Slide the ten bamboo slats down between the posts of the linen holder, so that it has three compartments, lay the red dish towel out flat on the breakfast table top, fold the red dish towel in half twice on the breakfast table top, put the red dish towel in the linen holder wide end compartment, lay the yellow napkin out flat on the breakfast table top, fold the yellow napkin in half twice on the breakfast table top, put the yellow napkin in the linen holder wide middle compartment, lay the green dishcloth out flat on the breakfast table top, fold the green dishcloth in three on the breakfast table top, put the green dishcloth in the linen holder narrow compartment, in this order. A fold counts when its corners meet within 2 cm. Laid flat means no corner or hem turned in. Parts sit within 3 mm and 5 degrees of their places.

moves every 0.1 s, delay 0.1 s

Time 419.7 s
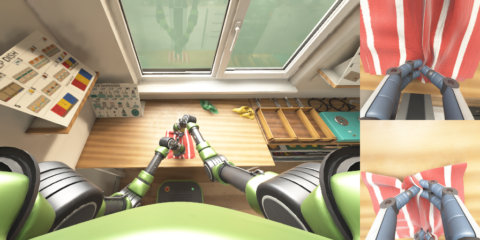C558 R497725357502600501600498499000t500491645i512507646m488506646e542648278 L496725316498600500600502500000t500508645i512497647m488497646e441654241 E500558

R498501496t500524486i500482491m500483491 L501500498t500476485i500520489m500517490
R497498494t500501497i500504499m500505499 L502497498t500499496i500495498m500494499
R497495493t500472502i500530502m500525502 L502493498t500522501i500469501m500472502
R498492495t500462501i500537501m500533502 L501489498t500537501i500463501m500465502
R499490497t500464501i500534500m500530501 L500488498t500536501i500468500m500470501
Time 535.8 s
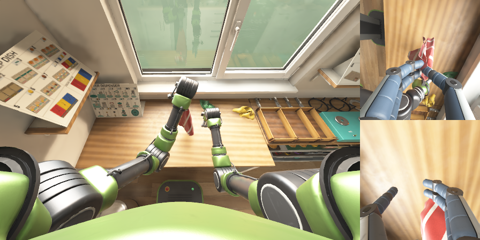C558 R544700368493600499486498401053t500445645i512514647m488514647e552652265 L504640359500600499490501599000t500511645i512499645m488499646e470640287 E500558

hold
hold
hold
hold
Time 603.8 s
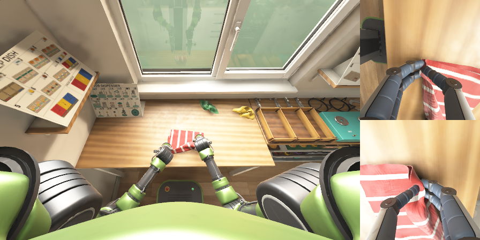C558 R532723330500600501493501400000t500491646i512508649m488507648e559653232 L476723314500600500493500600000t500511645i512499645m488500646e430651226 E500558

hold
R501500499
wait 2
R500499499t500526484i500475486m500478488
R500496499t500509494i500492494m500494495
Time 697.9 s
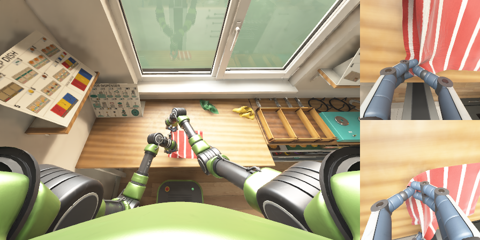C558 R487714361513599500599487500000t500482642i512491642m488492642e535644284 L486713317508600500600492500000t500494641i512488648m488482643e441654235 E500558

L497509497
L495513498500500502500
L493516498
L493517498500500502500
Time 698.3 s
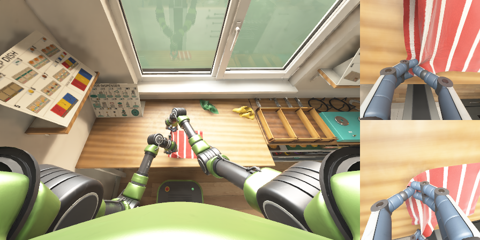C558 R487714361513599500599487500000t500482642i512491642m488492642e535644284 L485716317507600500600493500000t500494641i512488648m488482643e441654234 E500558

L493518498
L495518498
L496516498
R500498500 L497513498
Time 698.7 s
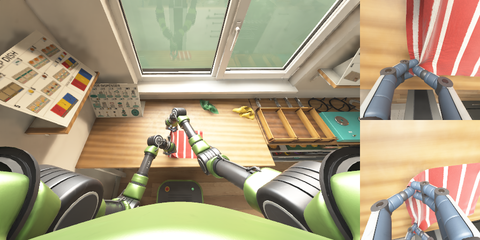C558 R487714361513599500599487500000t500482642i512491642m488492642e535644284 L482722317506600500600494500000t500494641i512488648m488482643e441654234 E500558

hold
hold
hold
hold
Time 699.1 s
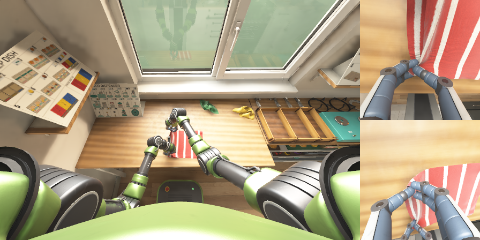C558 R487714361513599500599487500000t500482642i512491642m488492642e535644284 L482724317506600500600494500000t500494641i512488648m488482643e441654235 E500558

hold
hold
Lt500509502i500495498m500483504
Lt500518505i500486501m500479504
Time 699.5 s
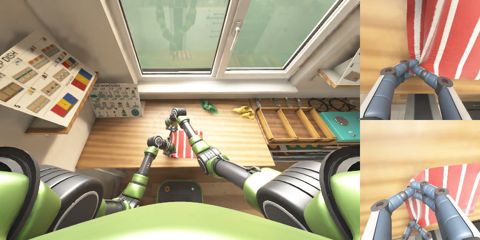C558 R487714361514599500599486500000t500482642i512491642m488492642e535644284 L482724317506600500600494500000t500494641i512488648m488482643e441654235 E500558

Lt500518505i500479504m500479503
L501500499i500478504m500478501
Li500479501m500479499
Li500482499m500482499
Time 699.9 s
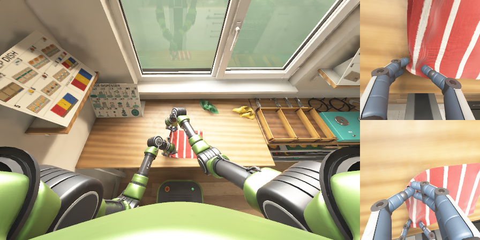C558 R487713361513599500599487500000t500482642i512491642m488492642e535644284 L482724317506600499600494500033t500511645i512467651m488455647e441654235 E500558

Li500482498m500488499
Li500481497
Li500482496
hold
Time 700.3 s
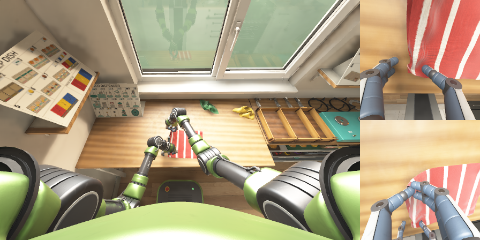C558 R487713361513599500599487500000t500482642i512491642m488492642e535644284 L482725317506600499600494500053t500512646i512445649m488440646e441654235 E500558

Li500496498
Li500501500
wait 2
L502499499
L504499498
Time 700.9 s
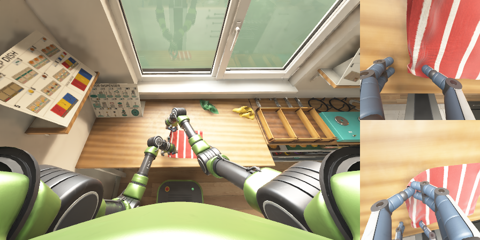C558 R487713361513599500599487500000t500482642i512491642m488492642e535644284 L482725317506600499600494500056t500512646i512439647m488440646e441654235 E500558

L507499498500500501500
L510499498
L511500499
L510501499
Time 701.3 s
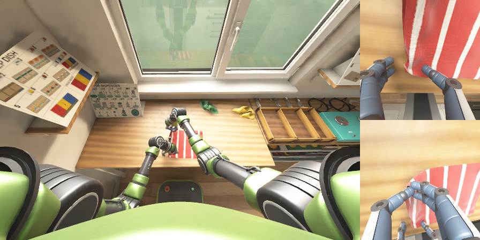C558 R487713361513599500599487500000t500482642i512491642m488492642e535644284 L484724317505600499600495500056t500512646i512439647m488440646e441654235 E500558

L507503500
L504504500
hold
hold
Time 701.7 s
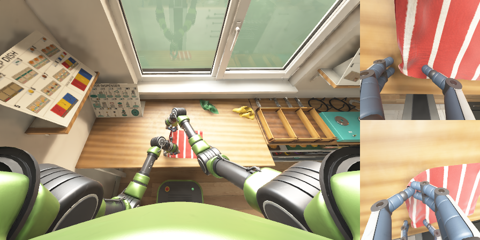C558 R487713361513599500599487500000t500482642i512491642m488492642e535644284 L486725317505600499600495500056t500512646i512439647m488440646e441654236 E500558

hold
L500502499500500501500i500501500
L500503499500500502500i500502500
L500503499
Li500502500
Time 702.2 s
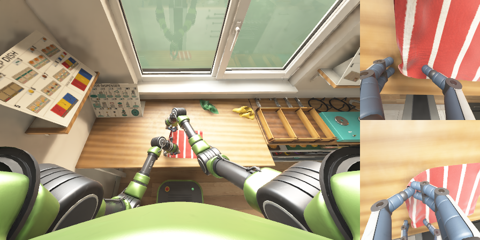C558 R487713361513599500599487500000t500482642i512491642m488492642e535644284 L486726317504600500600496500056t500512646i512439647m488440646e441654236 E500558

Lm500499500
Lm500499501
Li500502501m500498501
L499502499
Li500518501m500516501
Li500522501m500517501
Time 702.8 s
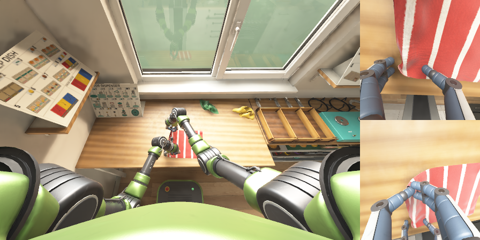C558 R486713362513599500599487500000t500482642i512491642m488492642e535644284 L486726317502600499600498500055t500512646i512441647m488439647e441654237 E500558

Li500519501
Li500506501m500506500
Li500500501m500506500
Lm500507500
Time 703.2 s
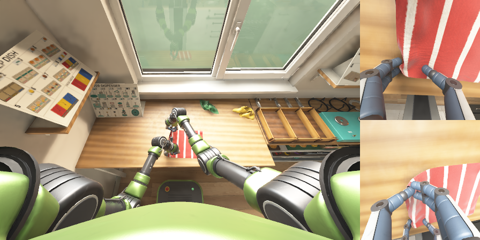C558 R487713362513599500599487500000t500482642i512491642m488492642e535644285 L486726317501600500600499500042t500512646i512455648m488451648e441654237 E500558

Lm500507500
Li500502501m500505500
hold
Lm500503500
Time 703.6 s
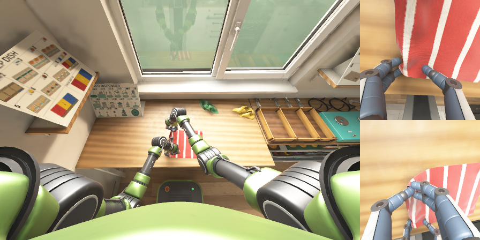C558 R487713362513599500599487500000t500482642i512491642m488492642e535644285 L486726317501600500600499500040t500512646i512453648m488458648e441654237 E500558

Lm500506500
Lm500507499
hold
hold
hold
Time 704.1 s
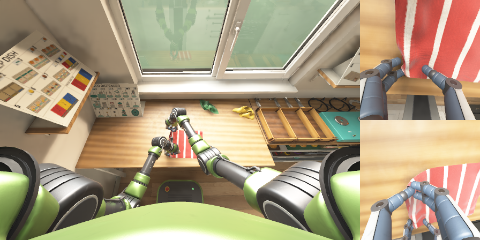C558 R487713362513599500599487500000t500482642i512491642m488492642e535644285 L486726317502600500600498500036t500512646i512453648m488464647e441654237 E500558

hold
L501503499500500500500
L501502499500500502500
hold
hold
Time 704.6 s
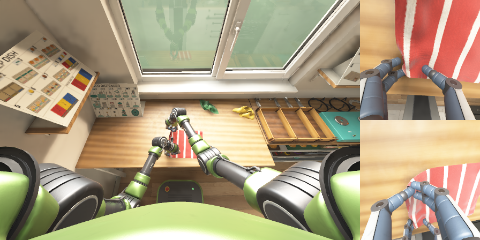C558 R487713362513599500599487500000t500482642i512491642m488492642e535644285 L486726317500600500600500500036t500512646i512454648m488465647e441654237 E500558

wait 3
L502502499t500495500i500500498m500505500
L504502498
L505502498500500500500t500495500i500502499m500505500
L505502498t500495500i500504500m500505500
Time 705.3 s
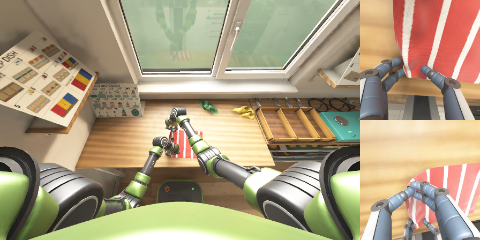C558 R487713361513599500599487500000t500482642i512491642m488492642e535644284 L487726317500600500600500500031t500509645i512454647m488468647e441654237 E500558

L505501498t500495500i500505500m500505500
L505501498t500496500i500505500m500505500
L505501498t500497500i500505500m500505500
L505500498i500505500m500505500
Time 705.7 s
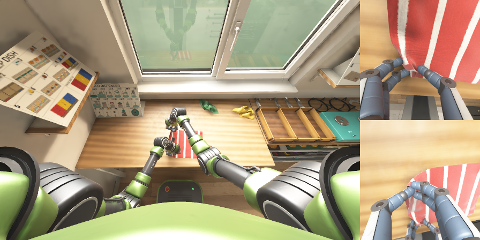C558 R487713361513599500599487500000t500482642i512491642m488492642e535644284 L488726317499600500600501500020t500503645i512458647m488473647e441654238 E500558

Li500505500m500505500
Li500505500m500505500
Li500505500m500505500
Li500505500m500505500
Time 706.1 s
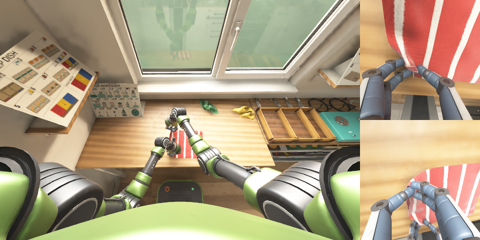C558 R487713361513599500599487500000t500482642i512491642m488492642e535644284 L489726317499600500600501500013t500501645i512464647m488478647e441654238 E500558

Li500505500m500506500
Li500505500m500506500
Li500505500m500506500
Li500506500m500507499
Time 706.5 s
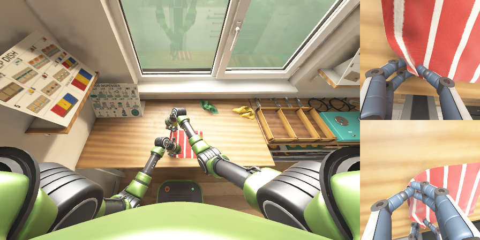C558 R487713361513599500599487500000t500482642i512491642m488492642e535644284 L489726317499600500600501500009t500501645i512469647m488482647e441654238 E500558

L501501499i500506500m500508499
Li500506500m500508499
Li500506500m500508499
Li500506500m500508499
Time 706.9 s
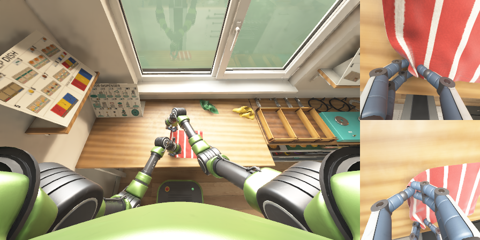C558 R487713361513599500599487500000t500482642i512491642m488492642e535644284 L489726317499600500600501500006t500502646i512474647m488484648e441654238 E500558

Li500506500m500504499
Li500507499
Li500507499
Lt500498499i500507499
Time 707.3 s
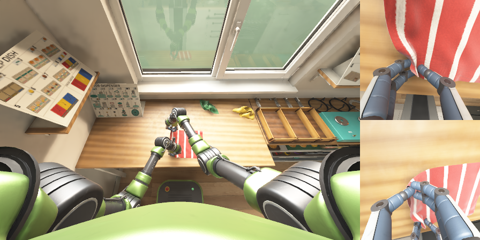C558 R487713361513599500599487500000t500482642i512491642m488492642e535644284 L489726317499600500600501500004t500503646i512479647m488485648e441654238 E500558

Li500507499
Li500507499
Lt500498499i500508499
hold
